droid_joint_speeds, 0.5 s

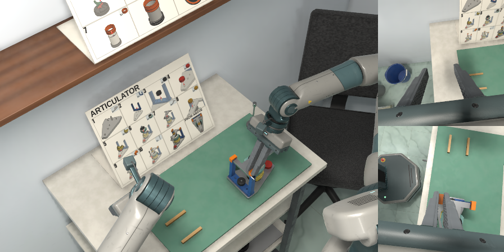R joints 120 71 -119 132 -76 62 -19, 454 -272 173, 10 37 -92, 97 -25 0, 11. L joints 93 34 -62 120 -106 103 66, 614 116 344, 55 -12 -83, -22 -98 0, 60. Torso joints 711. Camera 38 586 1522, 39 -51 -77, -81 -59 -2

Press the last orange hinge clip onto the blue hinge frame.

[-0.01, 0.02, 0.00, 0.01, -0.01, 0.00, 0.00, 1.00, 0.00, 0.00, 0.00, 0.00, 0.00, 0.00, 0.01, 0.53, 0.000]
